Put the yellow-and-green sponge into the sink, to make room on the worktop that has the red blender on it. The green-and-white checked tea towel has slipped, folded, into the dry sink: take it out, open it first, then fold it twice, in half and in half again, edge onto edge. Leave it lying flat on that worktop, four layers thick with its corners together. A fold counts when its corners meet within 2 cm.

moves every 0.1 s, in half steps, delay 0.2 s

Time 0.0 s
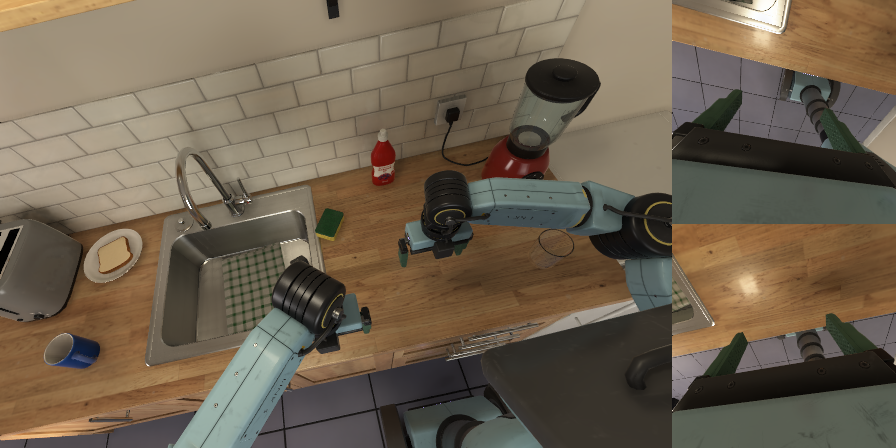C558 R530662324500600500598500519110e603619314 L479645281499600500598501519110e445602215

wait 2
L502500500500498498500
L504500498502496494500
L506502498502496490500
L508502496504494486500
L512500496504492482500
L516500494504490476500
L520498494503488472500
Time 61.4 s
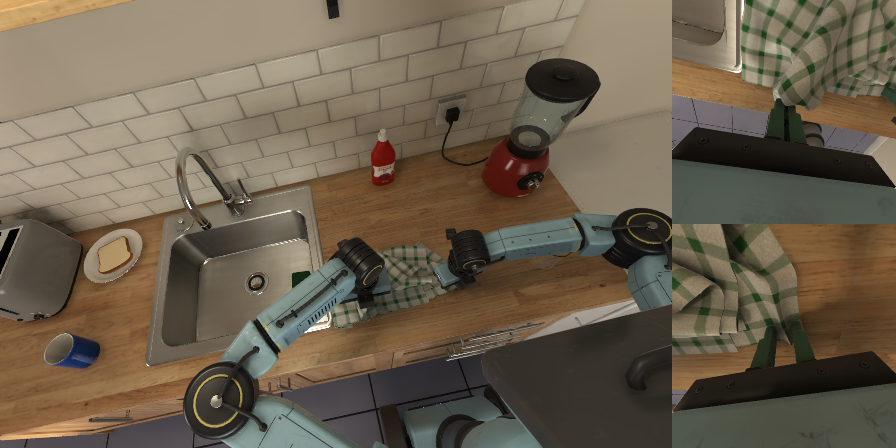C558 R552715327500600500593500536023e626649324 L493685309500600500598500519003e442626255

R502504500500500500493
hold
hold
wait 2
R504488498 L492488500502500500500
R510470496502502500500 L486478502506500502500
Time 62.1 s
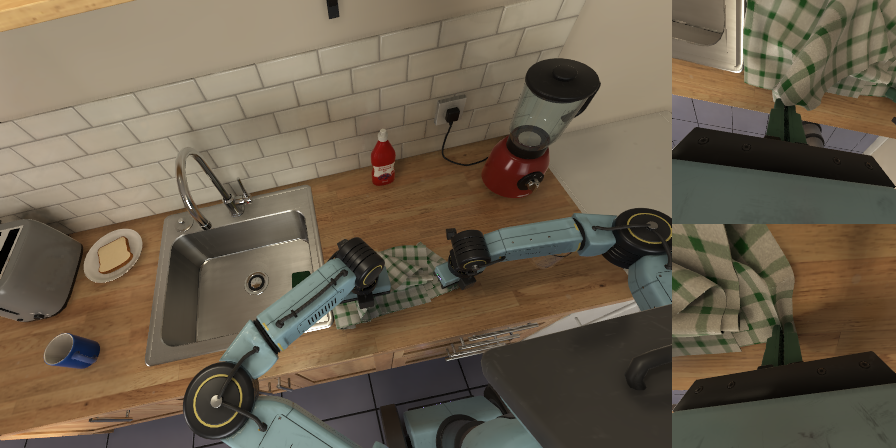C558 R552715327499600500593500536003e626649324 L493685309500600500598500519003e442626255

R512458496504504500495 L484472502506500502500
R512456498 L484472502506500502500
R510454500502502500500 L484470504
R512456498502504500500 L484470504504500500500
R514456500504504502500 L486470502506500502500
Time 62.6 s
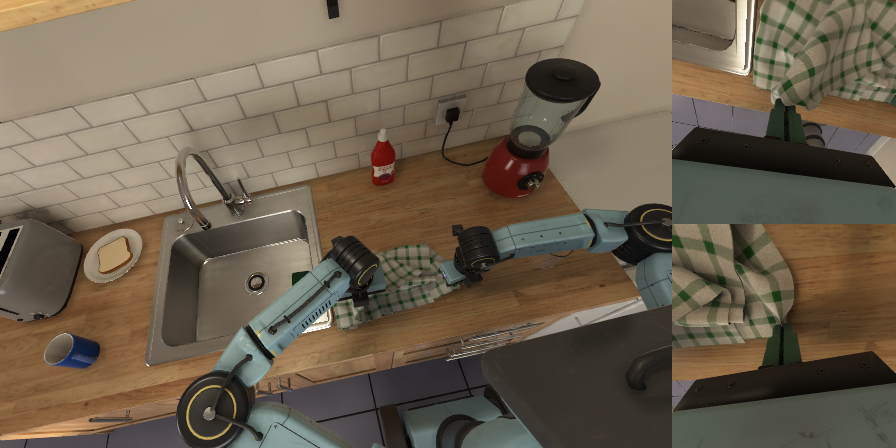C558 R554708326500600502594500535002e629645324 L490680310499600503598500519003e440625252

R516454502506502502500 L486468502508500502500
R522444506508504502500 L484458504510500502500
R526434509512506502500 L482448506514500502500e498484476
R530422511514504504500 L480440508516500504500
R534418511514504504500 L478438506516500504500
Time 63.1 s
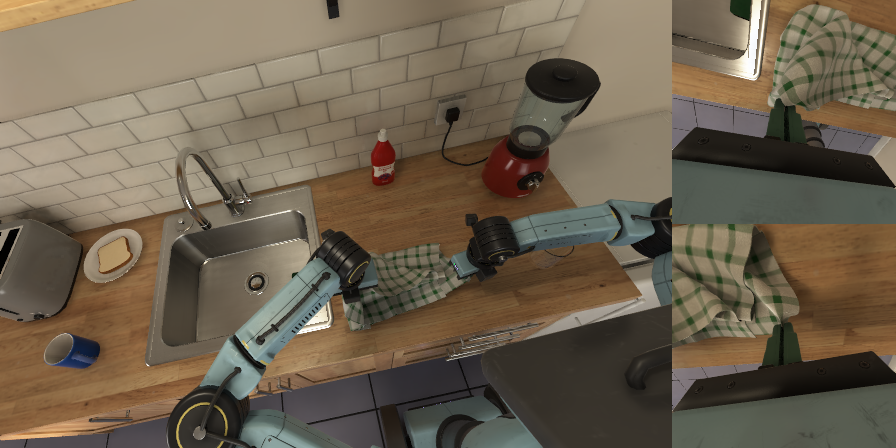C558 R557696326498600506595500532002e634638323 L486671311498600509598500519003e439624248

R534416515514506504500 L478436508516500504500
R532416513514506504500 L478436508516500504500
R534416513516506504500 L478436506516500504500
R534416513516506504500e534456475 L478436506516500504500
R534414513514506504500e531456473 L480434508516500504500
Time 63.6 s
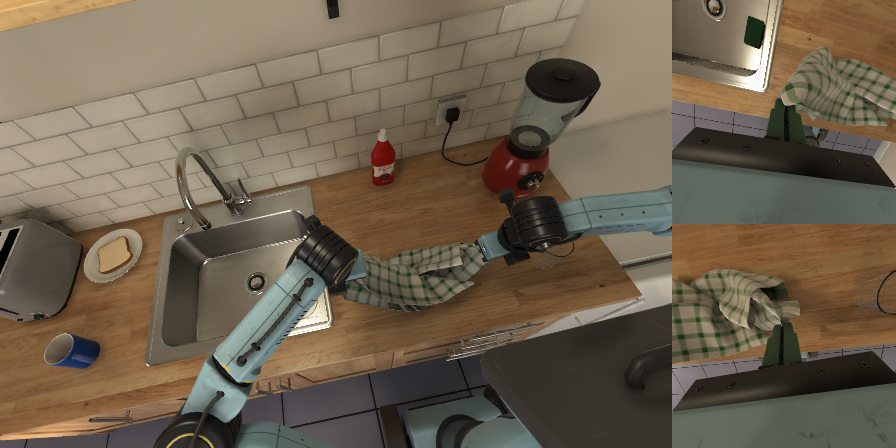C558 R566674330495598519596499527002e644627319 L480654313495597524598500519003e439620242

R534414513514506504500 L480434508516500504500
R534416513516506504500 L480434510516500504500e504482486
R532416513516506504500 L482436508514500502500e506480488
R530416513516504504500 L484438508514500502500
R528418515516504504500 L484440510514500504500
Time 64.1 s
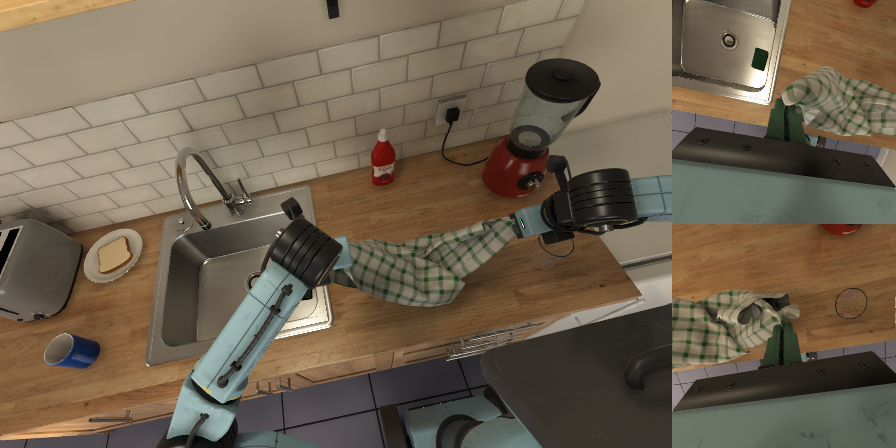C558 R576649334492593535598500522002e653616312 L474635315492591540598500519003e439617238

R524420516514502502500 L486440510514500504500
R522420516514502502500e511464472 L488438510514500502500
R520422516516500502500e513456464 L486440510512500502500
R520420516516500504500e509464470 L486440510514500504500
R518420518516500504500e504474478 L488440510514500504500
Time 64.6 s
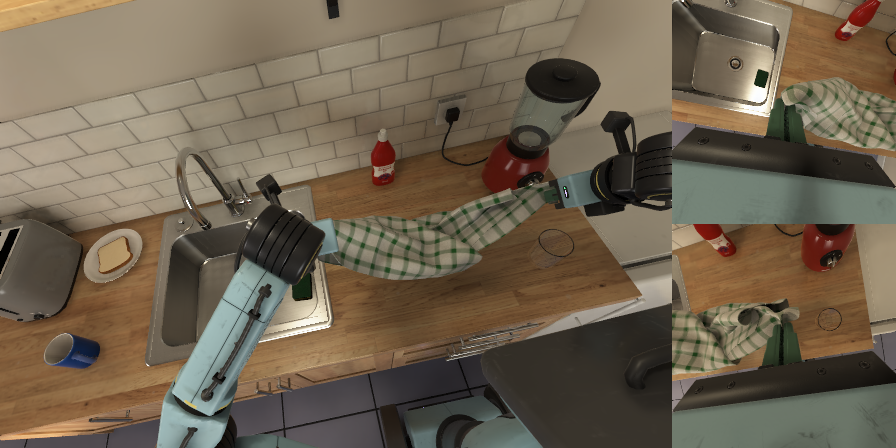C558 R583626338491587548598500519002e657608305 L470618317490585551598500519003e441612237

R518422518516500502500 L488440510514500504500
R518422518516502502500 L488442510512500502500
R518422516516502504500 L488444508512500502500
R516432514514500504500 L490454508510498502500
R512448512510500502500 L494464506508498502500
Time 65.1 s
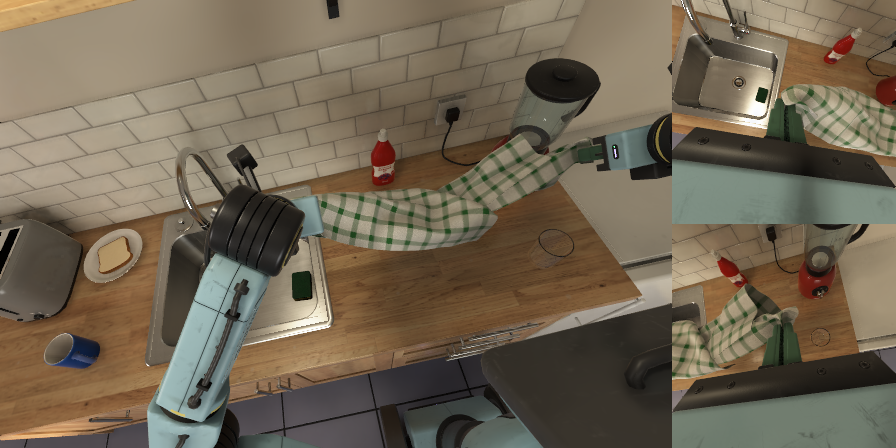C558 R588605343488579560598500519002e658600299 L466601320489578561598500519003e444607238

R506472508506500500500 L498480504506500502500
hold
L498500500
hold
hold
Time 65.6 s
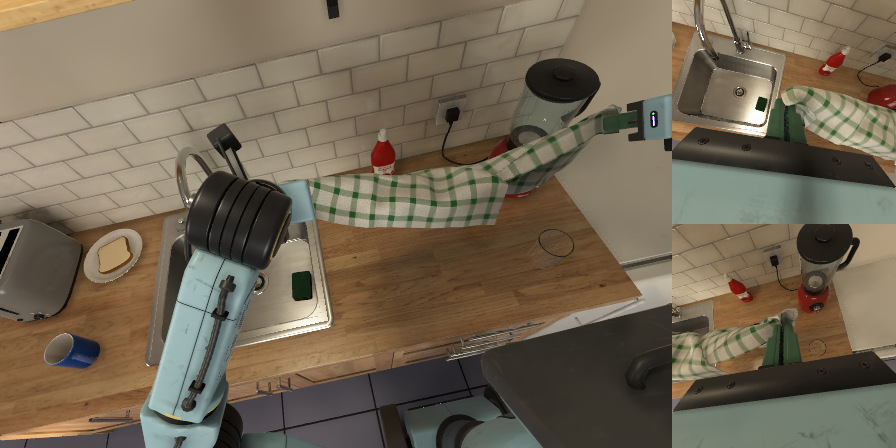C558 R591593345487574566598500520002e657597297 L465593321487574566598500519003e446605239

hold
hold
hold
hold
hold
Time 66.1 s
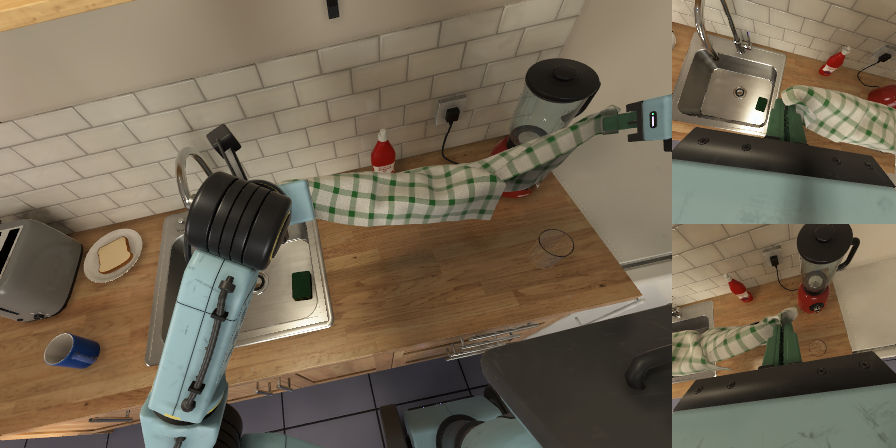C558 R591593345487574566598500520002e657597297 L465593321487574566598500519003e446605239

hold
hold
hold
hold
hold
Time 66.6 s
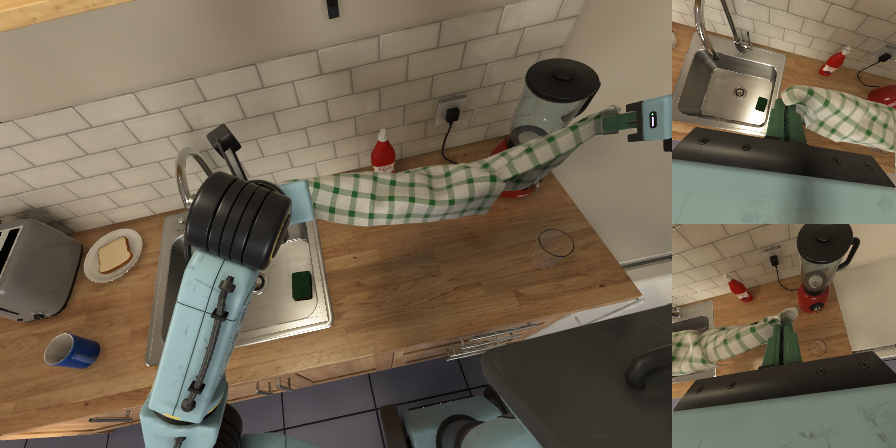C558 R591593345487574566598500520002e657597297 L465593321487574566598500519003e446605239

hold
hold
hold
R500508500494500502500 L500510500494502496500e502498498
R498520500488498506500 L502520500490502490500
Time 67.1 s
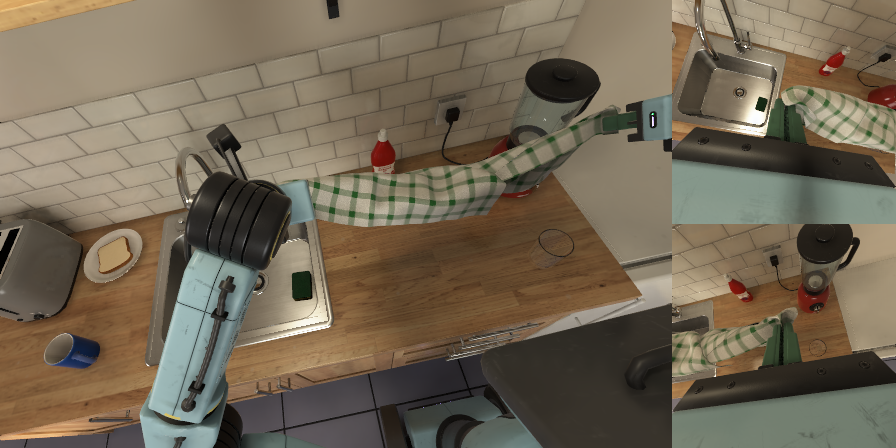C558 R591593345487574566598500520002e657597297 L465593321487574566598500519003e446605239

R498528502484496508500 L504526502488504486500
R498530500480496508500 L504530502486504486500
R498532500480496508500 L504532500484504486500
R498532500480496508500 L502532500484504484500
R498532500480496508500 L504532500484504484500
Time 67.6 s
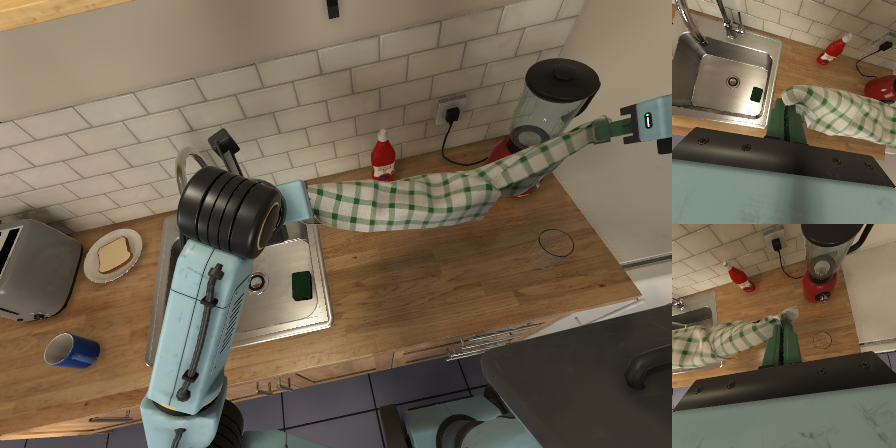C558 R590599345482581556597507521002e658600299 L465599321496580559598493517003e445606240

R496530500480494508500 L504532500484504484500
R496532500480494506500 L504532500484504484500
R498532500480496506500 L504530500486506486500
R498530500480496508500e508516508 L504530500486506486500
R498530500478496508500 L504530500484504484500
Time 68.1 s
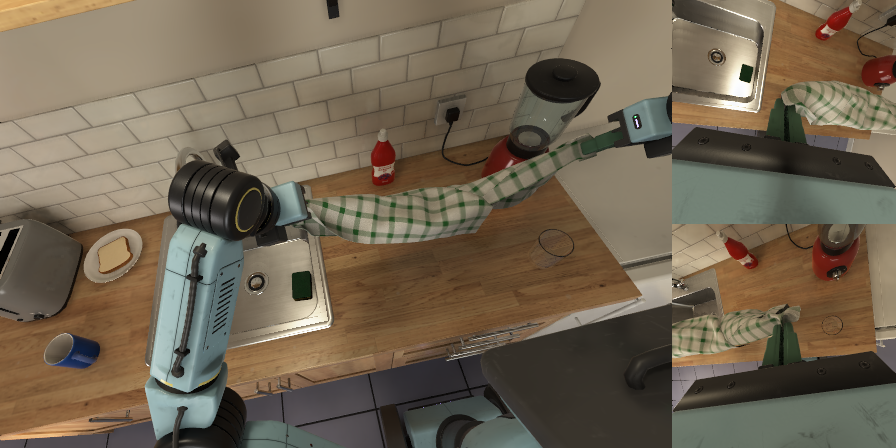C558 R589608345473588539595519523002e659606303 L466608321510588546597481515003e445609243

R498530498480496508500 L504530500484504484500
R498530500480494508500 L504530502484504484500
R498530500480494508500 L504528500484504484500
R498530500480496508500 L504528500484504486500e500506508
R498530498480496508500 L502528500486504486500
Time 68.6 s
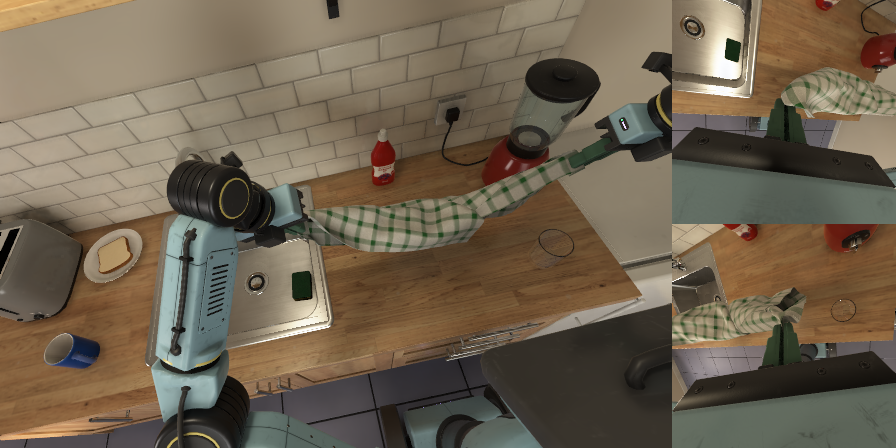C558 R589616345465591521593530523002e661611305 L467616322525591532594469514003e444613247

R498528498480496508500 L504528500486504484500
R498530500480496508500 L502530500484504484500
R498528500480496508500 L502528500484504486500
R498524500482496506500 L504524500486504488500
R498520498486496506500 L504520500490504490500
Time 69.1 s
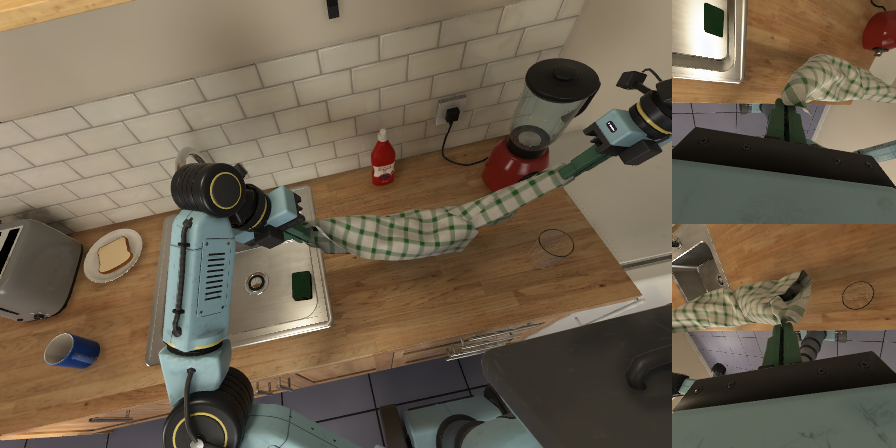C558 R588623345458591504589540520002e662618309 L468623322538591519590459515003e444616250

R498512498492498504500 L502512500494502494500
hold
hold
hold
hold
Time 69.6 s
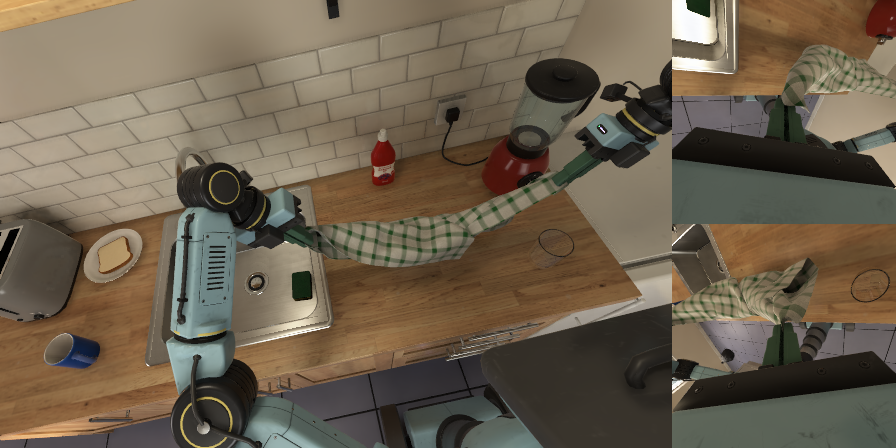C558 R588628344454588491586547517002e662621310 L469629322546588509587453517003e444618253

hold
hold
hold
hold
hold
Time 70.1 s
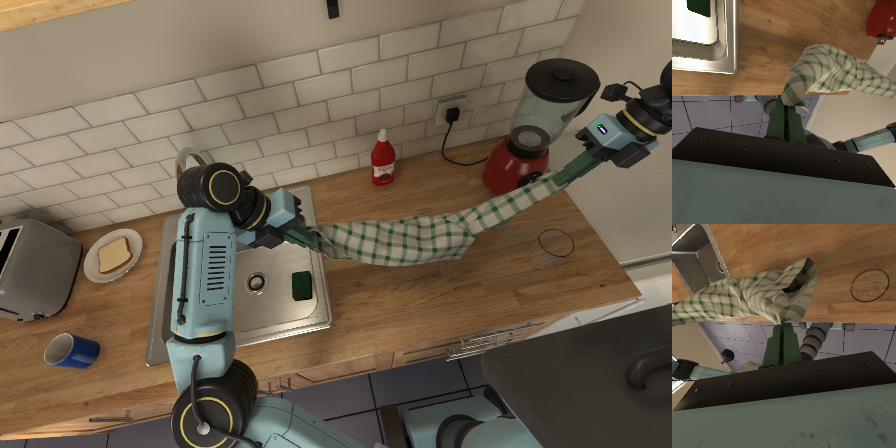C558 R588628344454588492587547517002e662621310 L469628322546589509587453517003e444618253

hold
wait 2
R500496500 L498494500
R500486500e500484498 L498486500e500486498
R500474500e500470498 L500474500e498472496
R502462500e500460500 L502464498e498462496
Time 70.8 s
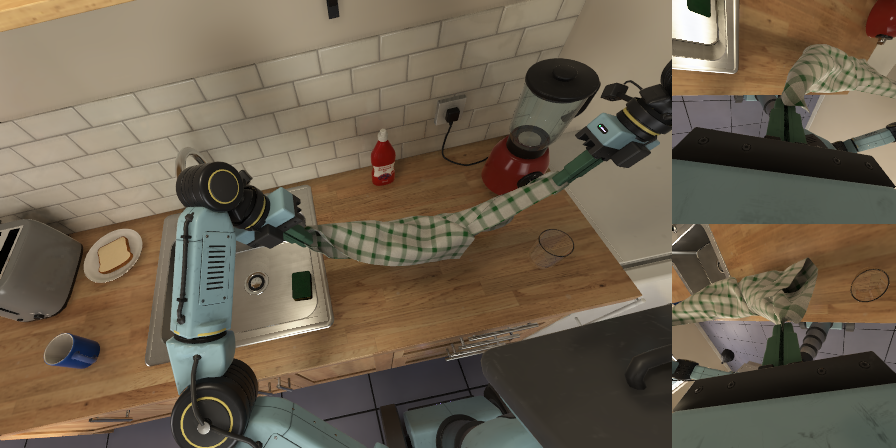C558 R588628344454588491587547517002e662621310 L469628322546589509587453517003e444618253

R502456500e498456500 L500456498e500458500
R500446500e494452500 L500446500e504454504
R500448500e494452500 L500448502e504454504
R500456500e498456500 L500456500e500456500
R500460500e500458500 L500458500e498458498
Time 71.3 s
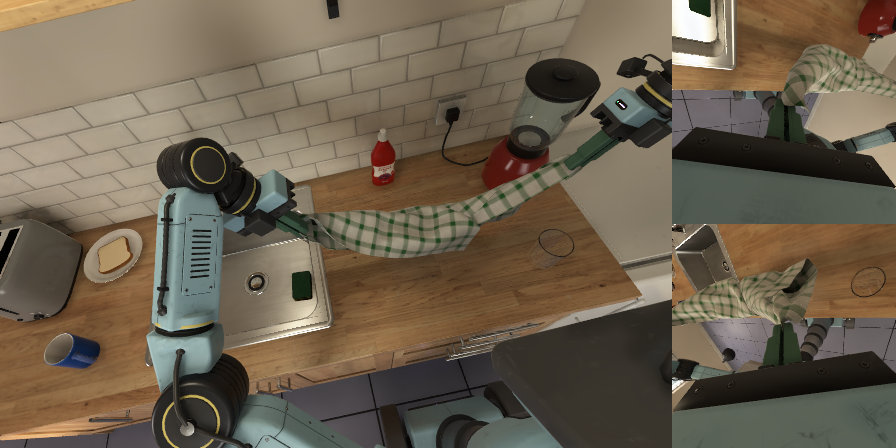C558 R588616345454588492587547517002e662611310 L469616322546588509587453517003e444607253

R500458500e500458500 L500458500e498458498
R500458500e500456500 L500458500e500458498
R500458500e498458500 L500458500e500458498
R500460500e500460500 L500460500e500460498
R500460500e498460500 L500460500e500460500
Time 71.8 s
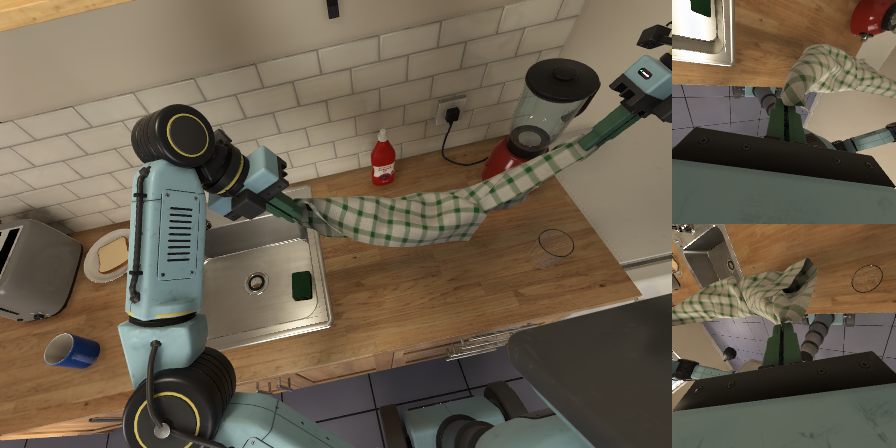C558 R588604345454588491587547517002e662599310 L469604322546589509587453517003e444595253

R500462500e500462500 L498462500e498462498
R500460500e500458500 L500460500e498460500
R500458500e500456500 L500458500e500458500
R500456500e498458500 L500458500e500458500
R500458500e498458500 L500458500e500460500
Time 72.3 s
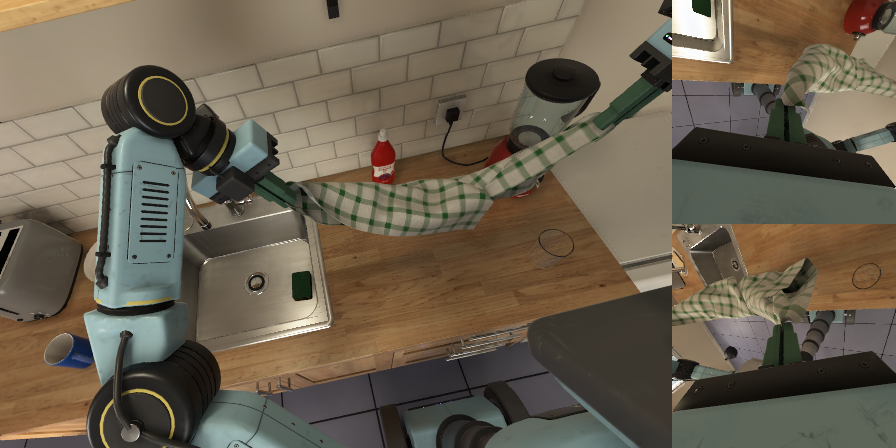C558 R588593345454588491587547517002e662588310 L469593322546588509587453517003e444584253

R500460500e500460500 L500460500e500460500
R500464500e502462500 L500464500e498462498
R500472500e504466500 L500470500e494464496
R500482500e504476500 L500480500e494476496
Le498490498
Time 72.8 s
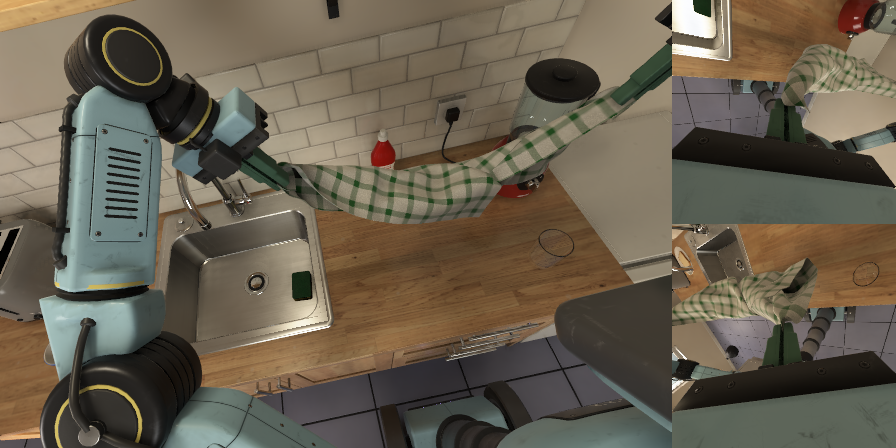C558 R588582345454588492587547517002e662577310 L469583322546589509587453517003e444573253

hold
hold
L500498500
hold
hold
hold
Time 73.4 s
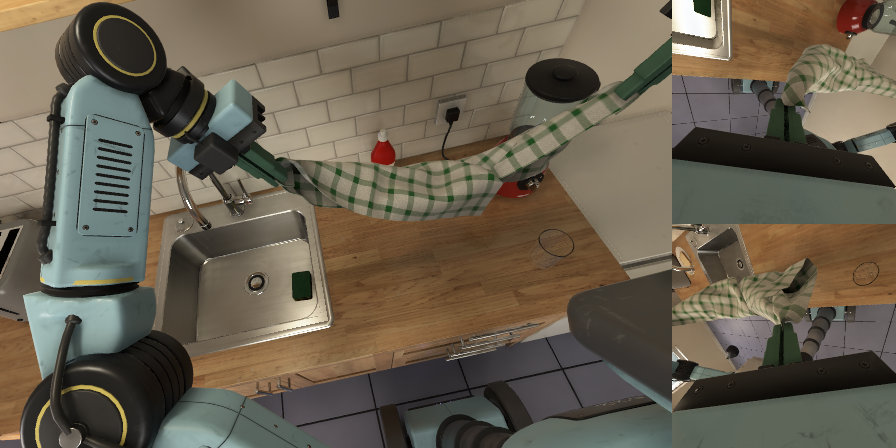C558 R588581345454588491587547517002e662574310 L469581322546589509587453517003e444570252

R498512500502500500500 L512494504500494502500
R496530500506502498500 L528486507498486506500
R496546500508504498500 L542478509498480510500
R496558500510504498500 L550476511498476510500
R492566498514504496500 L554474513496472512500
R488572498514504496500 L556474515496472512500
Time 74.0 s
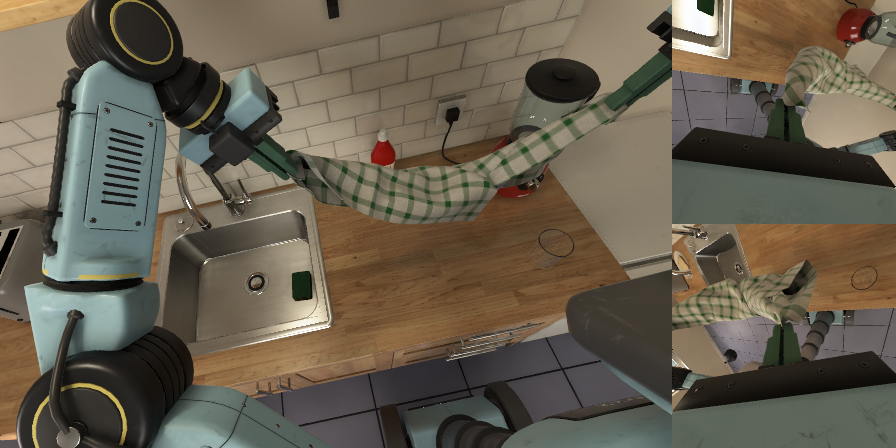C558 R587587344455589495587545517002e665576310 L474578323541590512587457525003e445568253

R490576500514506498500 L556474515496472512500e536458511
R490576500514506498500e520522494 L558476515496472512500
R490576500516506496500 L558478513496472512500
R490574500516506496500 L556482513498472510500
R490576498514504496500 L548488513498470504500
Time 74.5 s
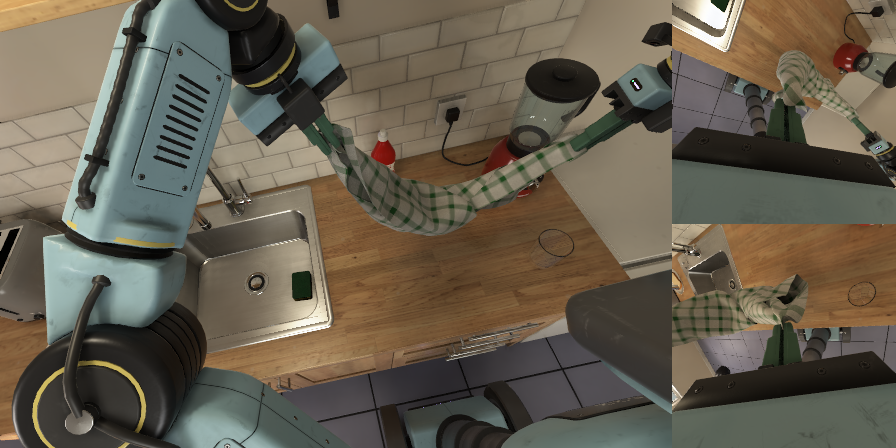C558 R584607344458590509590540519002e671584309 L490572327528595517581468549003e454558257

R490574498514504496500 L542490511496470500500
R490574500514506496500 L540492509496470498500
R490574500514506498500 L540494509496470498500
R488574498516506498500e498520504 L540496511496470498500
R486574498516506496500 L540496511496470498500
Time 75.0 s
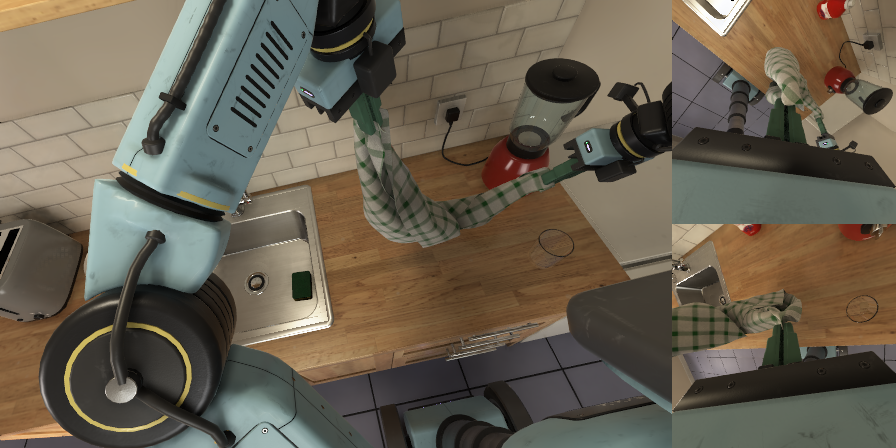C558 R582628344462590523592534519002e673591309 L503568330519596520565473571003e463551261

R482572498516506496500 L542498511496470498500
R478570498516506496500 L542498511498470498500e534480509
R472568497516504496500 L542498511498470498500e534480507
R468568495514504496500 L542498511496470498500e538482511
R462564495512504498500 L542498511496470498500
